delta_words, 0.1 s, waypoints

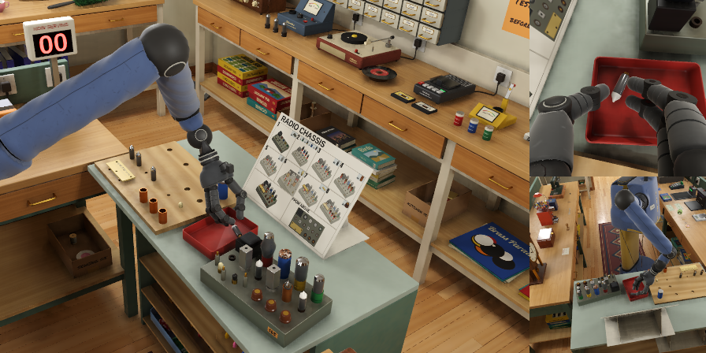R -26 1073 1470, 43 79 -43, -70 0 -71, 24, tips 0 -24 177, 15 23 178, -15 23 178. Base. Camera 1127, 3 53 85, 100 -6 0

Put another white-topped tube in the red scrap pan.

R left 1 up 12 tipaway 3 tipleft 3 close 1t500499500i500500500m500499500 B500500501
